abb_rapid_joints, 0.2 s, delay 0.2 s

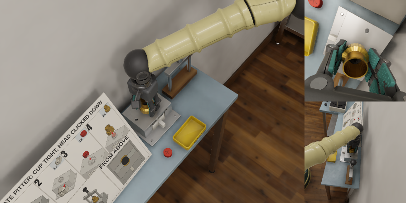R joints 110 0 70 82 -67 -74 -41, 714 259 95, 0 0 -100, 90 44 0, 50. Torso joints 529. Camera 159 470 1118, 47 -20 -86, -52 -85 -9
MoveAbsJ [110.0,-0.3,70.0,81.8,-66.5,-74.0,-41.0], vmax, fine, tool0;
g_MoveTo 49.7;
Set_torso [528.6];

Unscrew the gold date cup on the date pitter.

MoveAbsJ [110.0,-0.3,69.9,81.8,-66.4,-74.0,-40.6], vmax, fine, tool0;
g_MoveTo 61.8;
